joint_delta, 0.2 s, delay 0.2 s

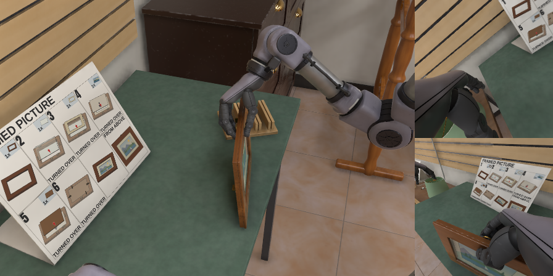R joints 9 9 120 42 -101 14, 444 -178 1042, -29 44 -85, 94 30 -17, 11, tips 15 35 123, 22 61 126, 5 60 125, -12 59 121, -31 61 109. L joints 22 22 85 23 -70 -2, 593 425 989, 0 0 -100, -100 0 0, 96, tips 15 12 123, 26 -105 124, 5 -106 125, -16 -106 122, -40 -102 103. Torso joints 582. Camera 247 604 1667, 26 -74 -62, -94 -33 -1

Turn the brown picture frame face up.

R591451379447436488489t505527488i498480492m500488494r500499500l498499501 L500500500501499500500
